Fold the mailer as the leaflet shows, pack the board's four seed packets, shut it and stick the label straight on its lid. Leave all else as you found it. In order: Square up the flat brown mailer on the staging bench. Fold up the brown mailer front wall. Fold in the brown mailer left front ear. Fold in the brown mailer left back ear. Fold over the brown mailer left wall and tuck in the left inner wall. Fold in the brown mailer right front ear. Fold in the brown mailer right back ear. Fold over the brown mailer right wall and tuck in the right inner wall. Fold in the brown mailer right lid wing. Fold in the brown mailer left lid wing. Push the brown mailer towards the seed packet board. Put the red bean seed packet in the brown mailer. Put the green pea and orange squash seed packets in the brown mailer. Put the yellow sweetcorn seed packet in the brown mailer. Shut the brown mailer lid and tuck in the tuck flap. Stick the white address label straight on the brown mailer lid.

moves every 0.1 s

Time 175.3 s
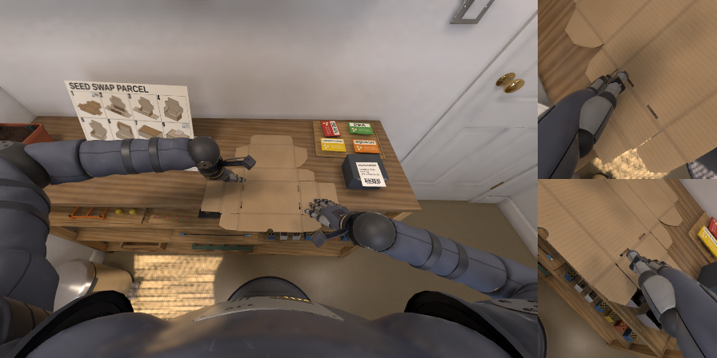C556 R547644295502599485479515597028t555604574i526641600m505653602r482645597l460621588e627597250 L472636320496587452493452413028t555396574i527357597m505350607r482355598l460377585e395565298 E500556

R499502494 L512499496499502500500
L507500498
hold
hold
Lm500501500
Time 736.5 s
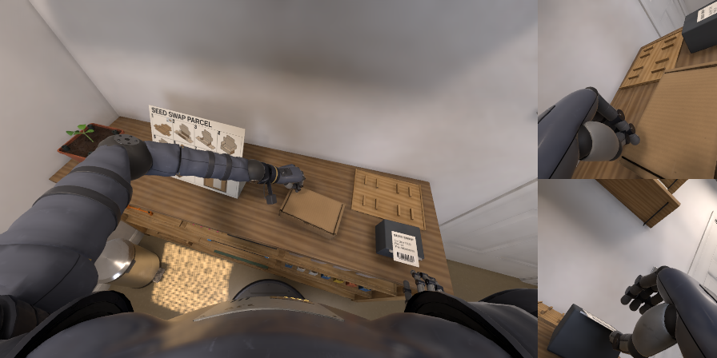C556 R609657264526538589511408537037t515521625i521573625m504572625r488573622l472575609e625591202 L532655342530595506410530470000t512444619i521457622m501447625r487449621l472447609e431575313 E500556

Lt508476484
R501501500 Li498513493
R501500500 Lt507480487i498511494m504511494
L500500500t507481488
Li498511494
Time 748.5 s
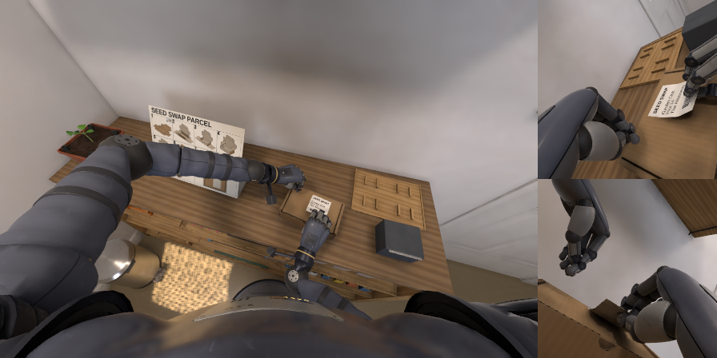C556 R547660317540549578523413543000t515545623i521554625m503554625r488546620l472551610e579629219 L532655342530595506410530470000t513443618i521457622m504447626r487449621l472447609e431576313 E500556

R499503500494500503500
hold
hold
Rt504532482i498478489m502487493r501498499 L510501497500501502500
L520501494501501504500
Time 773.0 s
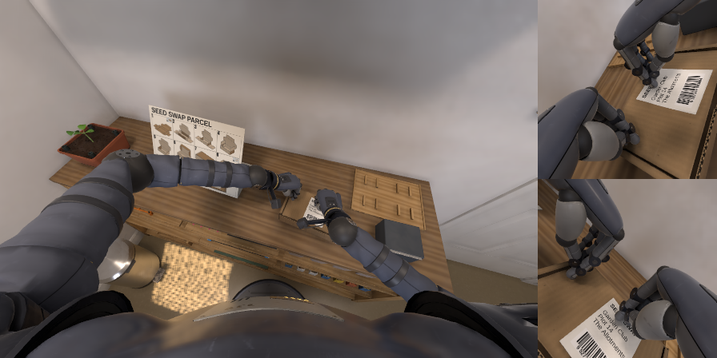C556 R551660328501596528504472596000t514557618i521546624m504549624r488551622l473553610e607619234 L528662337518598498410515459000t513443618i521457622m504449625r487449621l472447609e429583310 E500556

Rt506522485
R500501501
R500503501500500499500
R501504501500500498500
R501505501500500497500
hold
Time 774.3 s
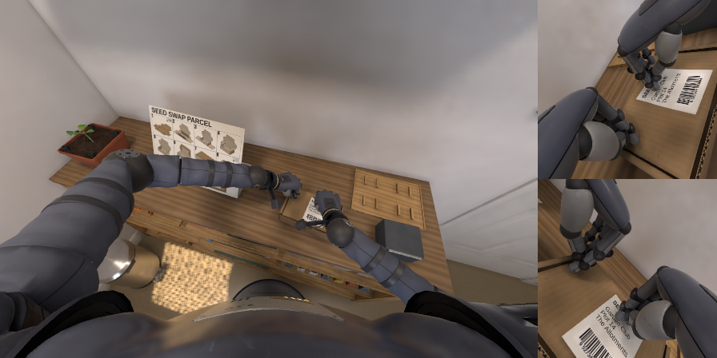C556 R551663328504596529503471596000t514557618i521546624m504549624r488551622l473553610e606619234 L528662337518598498410515459000t513443618i521457622m504449625r487449621l472447609e429583310 E500556

R500505501
R503505499
R508506497
R513506495
R515505493 L499508499
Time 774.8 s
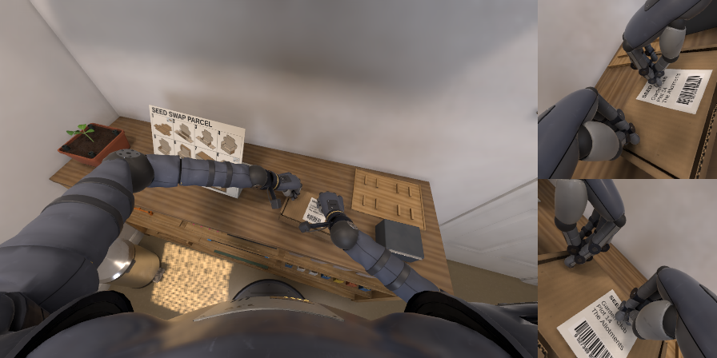C556 R554663327504596529503471596000t514557618i521547624m504549624r488551622l473553610e608618232 L529662337518598498410516460000t513443618i521456622m504448625r487449621l472447609e430583310 E500556

R512505492
R505506491
R498506489
R495506488
R494506487i498482490
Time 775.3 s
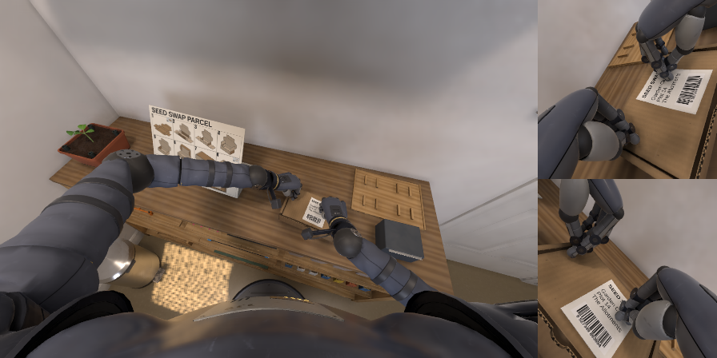C556 R555663322505595530503470595000t514557618i521547624m504550624r488551622l473553610e609616228 L528663337518598498410516459000t513443618i521457622m504449625r487449621l472447609e429583310 E500556

R494506487
R492505491
R490505498i498483491
R487505504
R486505507m501490495
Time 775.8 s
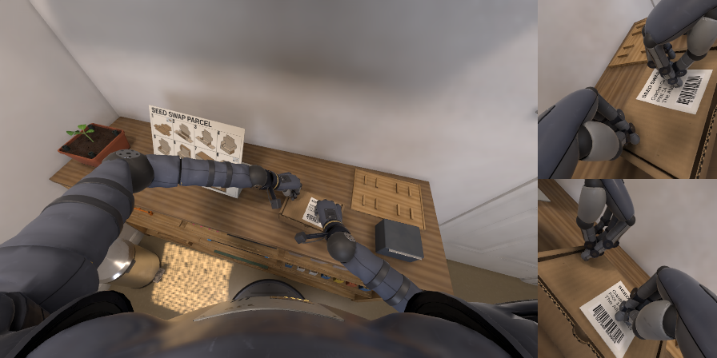C556 R549663320505596529503471596000t514557618i521546624m504549624r488551622l473553610e606619226 L528663337518598498410515459000t513443618i521457622m504449625r487449621l472447609e429583310 E500556

R489505509
R495505512
R500505515
R503505516t507521486
R504505517m502492496
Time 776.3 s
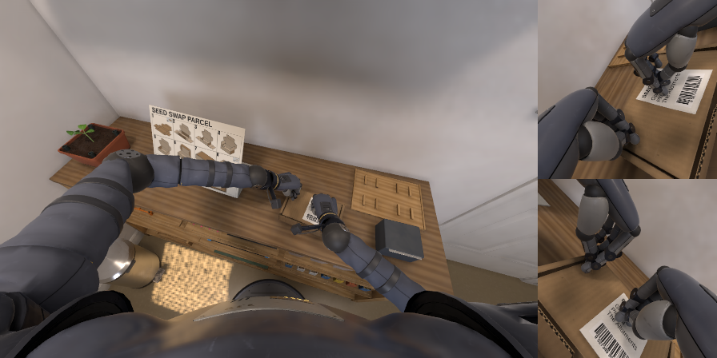C556 R548663326504596529503471596000t513557618i521545623m503548624r488551622l473553610e603621231 L528662337518598498410516459000t513443618i521456622m504449625r487449621l472447609e429583310 E500556

R504505517
R504505517t506522485
R503505517t506522485
R503505517
R503505516
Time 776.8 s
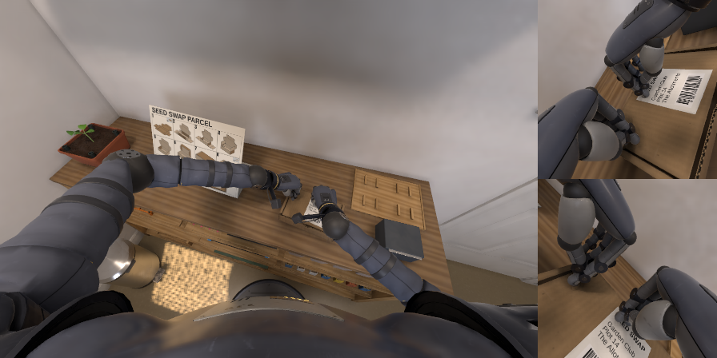C556 R549663334504596529503471596000t514557618i521545623m505548624r488551622l473553610e602622237 L528662337518598498410516459000t513443618i521456622m504449625r487449621l472447609e429583310 E500556

R503505514
R503506508
R505506503
R510505498m500491495
R515505496
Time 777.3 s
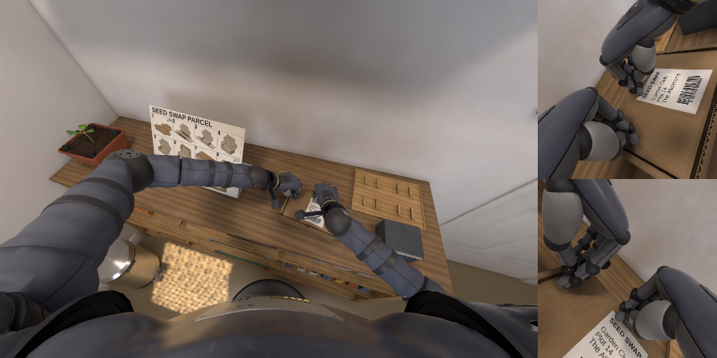C556 R552662335504596529503471596000t513557618i521545623m502548624r488551622l473553610e603621238 L529662337518598498410516460000t513443618i521456622m504449625r487449621l472447609e430583310 E500556

R516506494
R515506493t506517490i498486493m503493497
R515506493i498486493
R516506494t506516490m502493496
R516506493t505518488i497485492m501492495
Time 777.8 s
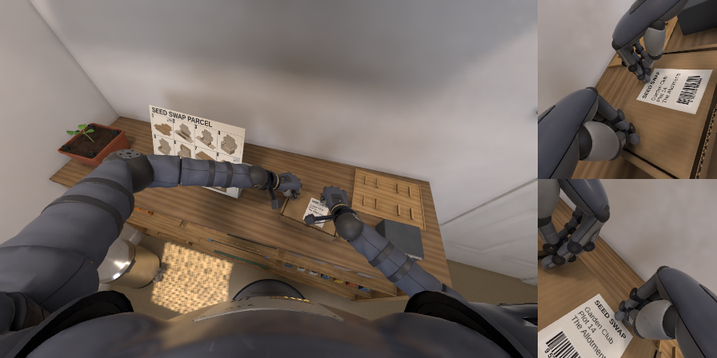C556 R559662332504595529503470595000t514558618i522547624m504549624r488551622l473553610e608618234 L529662337518598498410516460000t513443618i521456622m504449625r487449621l472447609e430583310 E500556

R516506493t505519487i497484491m501491495
R516506493i497483491
R513506495t505520486i497483491
R508506497
R503506496
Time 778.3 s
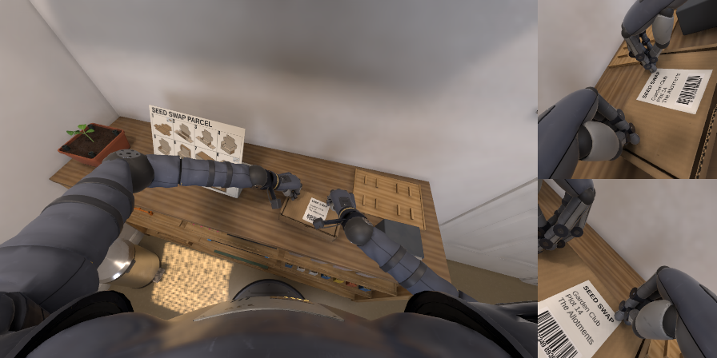C556 R564663329504595529503470595000t515558618i522546624m505549624r488551622l473553610e613614230 L529662337518598498410516459000t513443618i521456622m504449625r487449621l472447609e430583310 E500556

R498506491
R495506486
R493506483
R492506484
R492506484
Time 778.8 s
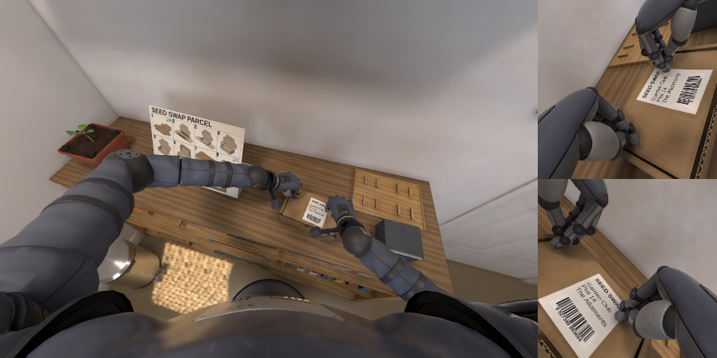C556 R560663322504595530504470595000t515558618i522546624m505549624r488551622l473553610e611615225 L528663337518598498410516459000t513443618i521457622m504449625r487449621l472447609e429583310 E500556

R492506484
R492505484
R492505484
R493505484
R493505484
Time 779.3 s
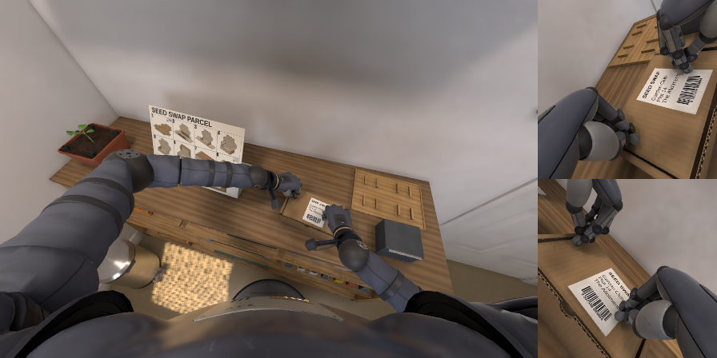C556 R556663314504595529504470595000t515558618i522546624m505549624r488551622l473553610e609615219 L528662337518598498410515459000t513443618i521457622m504449625r487449621l472447609e429583310 E500556

R492505484
R493506487
R496505493
R496505499
R492505503
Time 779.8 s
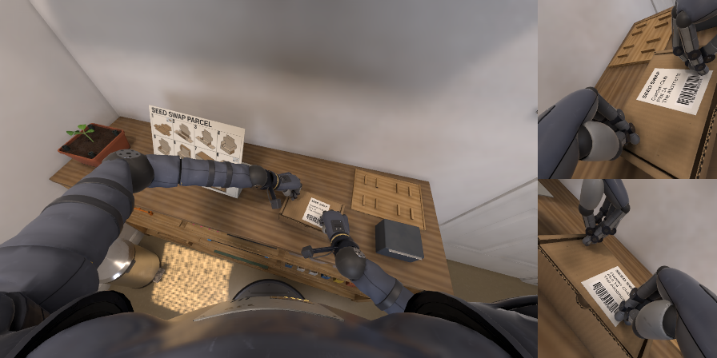C556 R553663310504596529504471595000t515558618i522546623m505549624r488551622l473553610e607615215 L528663337518598498410515459000t513443618i521457622m504449625r487449621l472447609e429583310 E500556

R488505505
R485505507
R485505508
R486505508
R487505508
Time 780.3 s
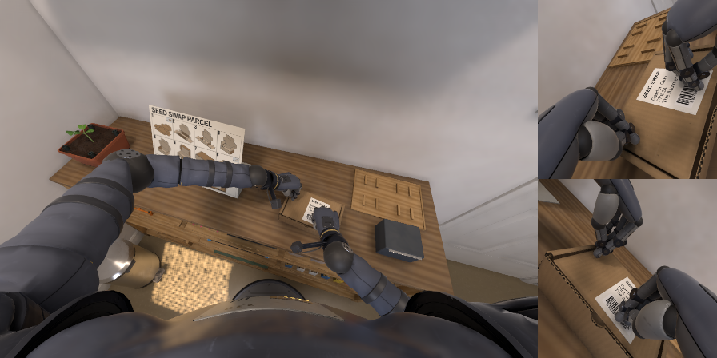C556 R546663314505596529504471596000t515558618i521545623m505548624r488551622l473553610e601620218 L528663337518598498410515459000t513443618i521457622m504449625r487449621l472447609e429583310 E500556

R486505507
R485505507
R486505508
R489505507
R494505504
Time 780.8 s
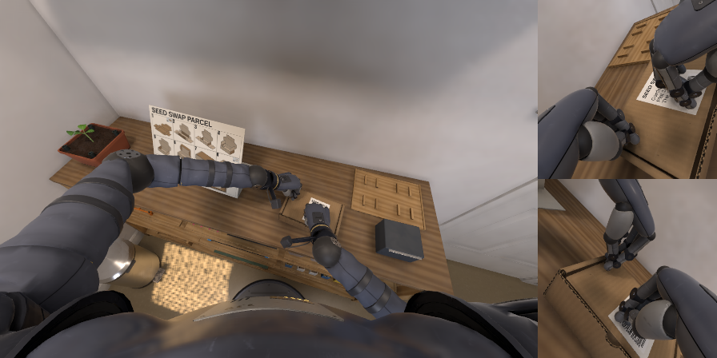C556 R540663317505596529504471596000t515558618i521545623m505548624r488551622l473553610e595624222 L528663337518598498410516459000t513443618i521456622m504449625r487449621l472447609e429583310 E500556

R498505504
R503505508
R506505513t505521485
R508504516
R508505516
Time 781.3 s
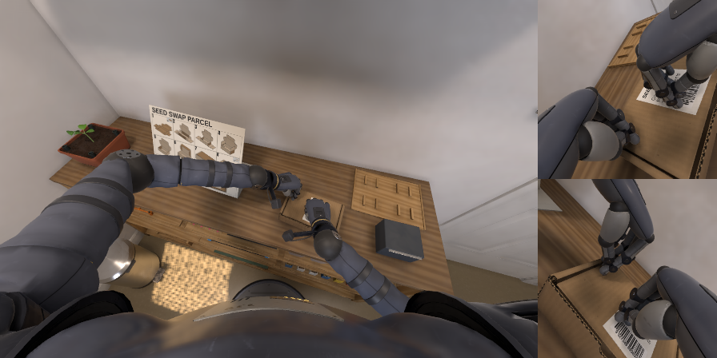C556 R542663322504596529503471596000t515558618i521545623m505548623r488551622l473553610e595625225 L528662337518598498410516459000t513443618i521456622m504449625r487449621l472447609e430583310 E500556

R509505516
R509505515
R509505515
R509505515
R509506516
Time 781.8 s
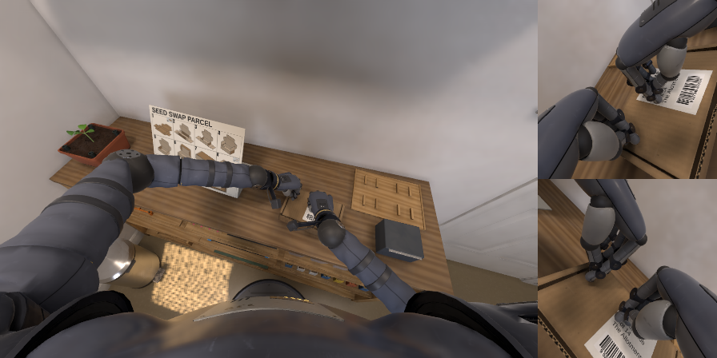C556 R546663329504596529503471596000t515558618i521545623m505548623r488551622l473553610e596624230 L528662337518598498410516459000t513443618i521456622m504449625r487449621l472447609e430583310 E500556

R508506513
R505506507
hold
hold
R502499502 L499501500
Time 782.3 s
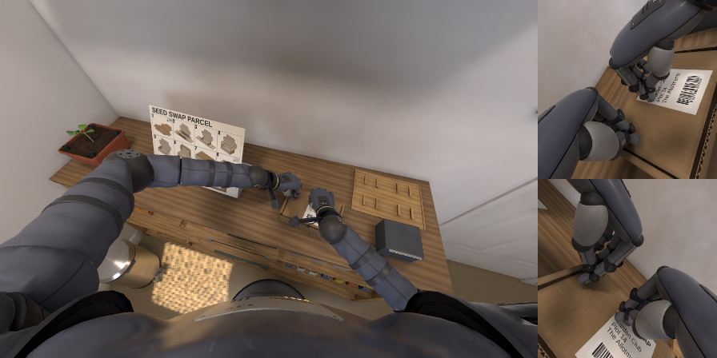C556 R547663331504596529503471596000t515558618i521545623m505548623r488551622l473553610e597624232 L528662337518598498410515459000t513443618i521456622m504448625r487449621l472447609e430583310 E500556

R502492501 L498493500
R501485500 L499487500
R501482498t505521486 L499482500t506478485
R504481496501500500500t503512493i498490495m499495497r500502500l500502500 L495481498501499500500t505487492i499508496m501508495r500498500l500498500
R509481495502501501500t501495502i499501499m499502499r500504500l500504500 L492482498501499501500t503504502i500497501m501502498r500496500l500496500
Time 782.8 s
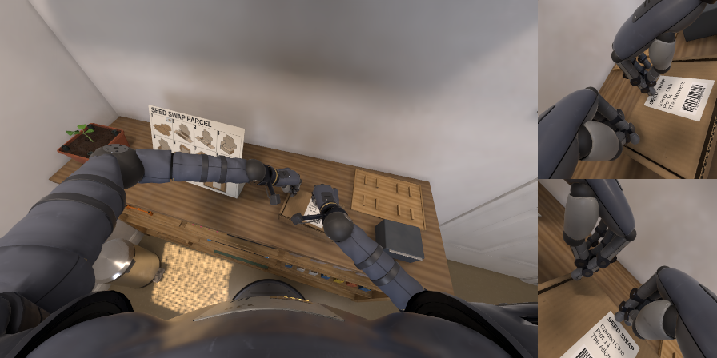C556 R548654329504595529504470595000t514558618i521546623m504548624r488552622l473554610e599623232 L526654336517599498410515459000t513443618i520456622m503448626r487448621l472446609e426580310 E500556

R512482496503501501500t500477506i500514502m499512501r500510500l499509500 L490483499501498501500t502523506i501487503m500492500r500491500l500493500
R512482497503501501500t501480506i500509502m500507501r500504500l500504500e515490495 L490482499501498501500t502519506i501488503m500497499r500496500l500496500
R512482496503501502500t501472507i501516503m500513502r500509500l501507499 L490483498t502527507i501482504m500489500r500490500l500493500
R512482495503500501500t501476508i501513504m500509503r500502500l500503500 L490482497501499502500t502521507i501485504m500495500r500498500l500497500
R514484495504500500500t501468508i500521504m500514502r500509500l500508500 L487483494501498502500t502529507i502477505m500490500r500490500l500491500
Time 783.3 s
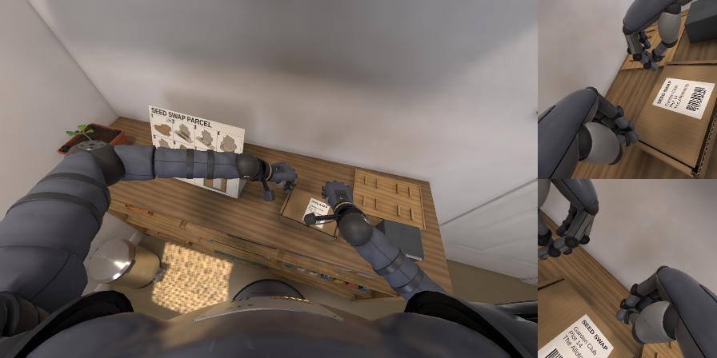C556 R555644327503594535505465593000t514557615i521546621m504552622r488562622l473563609e606619228 L521645335514599501411513456000t513445617i521456620m503443624r487438621l472438609e418576309 E500556

R516486495505501500500t501475509i500516505m500510503r500501500l500502500 L484484492501497501500t502523508i501483506m501495502r500499500l500498500
R516487495505501500500t501466509i501521505m500514503r500508500l500509500 L483485491501497500500t502532508i501477506m501489502r500492500l500491500
R517488495504500500500t501473510i500517506m500511504r500499500l500501500 L483485491501497500500t504516505i500488503m501497501r500501500l500499500
R517488495504500500500t501464510i500521506m500516504r500508500l500508500 L484484492501497500500t501513501i499489500m501490500r500492500l500491500
R517488495505500500500t501472510i501518506m500511504r500498500l500498500 L484485492501497501500t500502500i499497500m500498500r500499500l500499500
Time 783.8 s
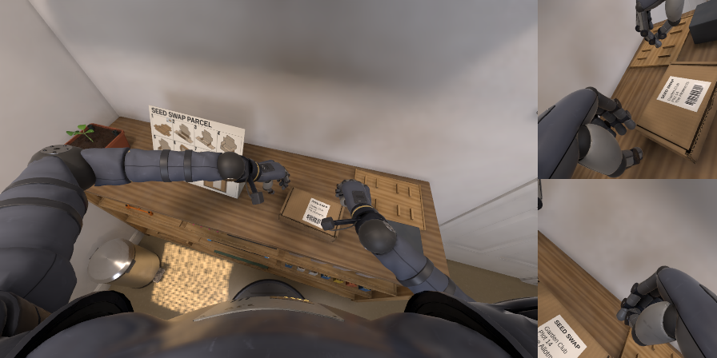C556 R564637325503590543506457590000t514556614i521547620m504555621r488569622l473571609e614612221 L511636331514599504414514451028t515475625i521432625m504431625r487431621l472428609e407574304 E500556

R517488495505501499500t501464510i501524506m500516504r500506500l500506500 L484484492502497501500t500509500i500490500m500491500r500491500l501491500e483491493
R518488494505501499500t501472510i501519506m500510504r500496499l500496500 L484484491502497501500t500502500i500498500m500499500r500499500l501499500
R517488494504500499500t501464510i501524506m500513503r500505499l500505500e514481487 L483485491501497501500t500510500i500491500m500491500r500491500l500491500
R516487495504500500500t503474509i501519506m501505502r500496500l500496500 L483484492501497500500t500502500i500498500m500498500r500498500l500498500
R517488495505501500500t502485502i499512501m501509501r500506500l500506500 L484484492501497500500t500510500i500490500m500490500r500490500l500490500
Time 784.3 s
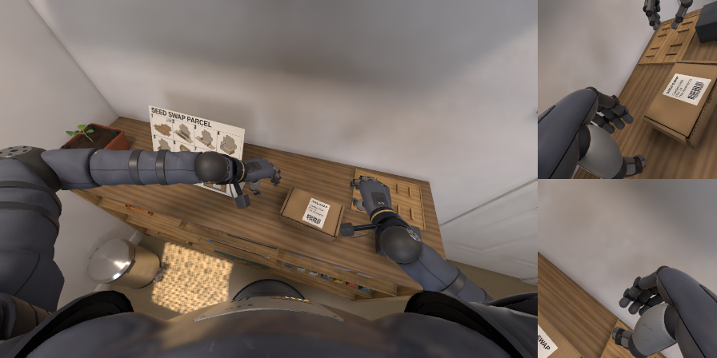C556 R574630322504586551507449586026t515526624i522567625m504567625r488569622l472571610e621602214 L502627327513599508417515446044t515482625i521424625m504424626r487423622l472421610e398569299 E500556

R516489495505501500500t501485500i499515500m500516500r500513500l501510500 L485486492501498501500t500516500i500485500m500485500r500485500l500486498
R509493497t500478500i499522500m500518501r500518500l500518499 L491491494501499501500t500523500i500477500m500478500r501482500l500481495
R503498499t500474500i500525500m500522501r500522500l500520496 Lt500523498i500478499m500477500r500477500l500483493
Rt500477499i500522499m500526500r500525500l500518494 Li500486498l500488494
Rt500484498l500513495 L500501501l500494497
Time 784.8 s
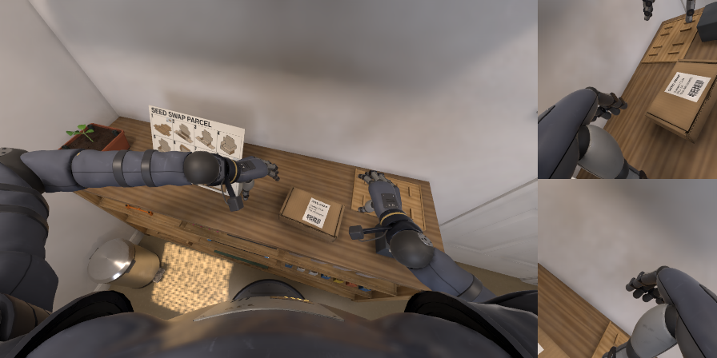C556 R577628321504584554507446584092t515493624i521601625m504600626r488601622l473598605e622598210 L499624325512599509418515445096t515511623i521395624m504395626r487395622l472397603e394567296 E500556

Rt500492498i500508498
Rl499504498 Li500499500
R500500499l499503499
R500500499l500502499 L499500500
hold
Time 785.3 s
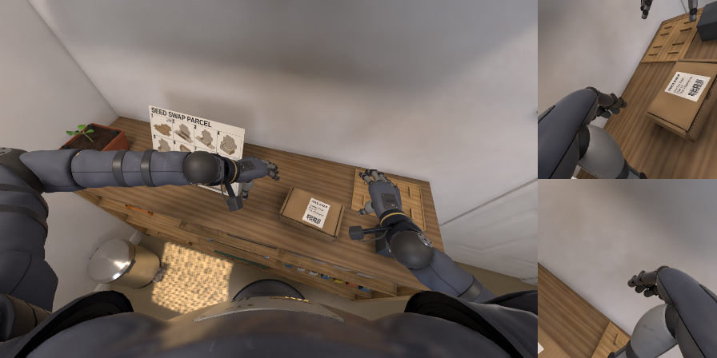C556 R577628321504584554507446584096t515488623i521606624m504606625r488606622l472604602e622599210 L499624325512599509418515445096t515512623i521394624m504394626r487394622l472396602e394567296 E500556

hold
hold
hold
hold
hold
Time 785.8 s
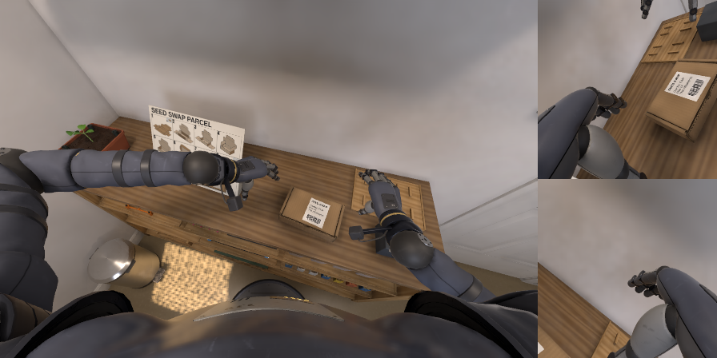C556 R577628321504584553507446584096t515488623i521606624m504606625r488606622l472604602e622599210 L499624325512599509417515445096t515512623i521394624m504394626r487394622l472396602e394567296 E500556

hold
hold
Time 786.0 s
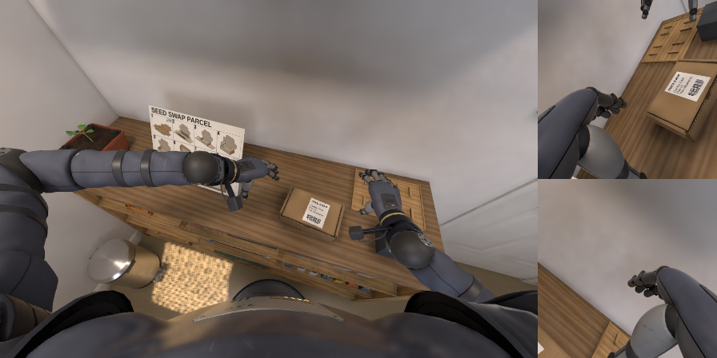C556 R577628321504584553507446584096t515488623i521606624m504606625r488606622l472604602e622598210 L499624325512599509417515445096t515512623i521394624m504394626r487394622l472396602e394567296 E500556

hold
hold
hold
hold
hold
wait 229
done
